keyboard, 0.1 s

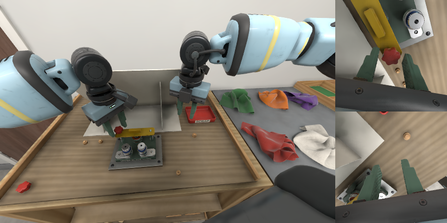R 65 287 316, 0 100 0, 90 0 -44, 34. L -168 310 265, 0 100 0, -55 0 -83, 40. Base. Camera 1290, 0 66 75, 100 0 0

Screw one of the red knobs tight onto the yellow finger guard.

L> q12
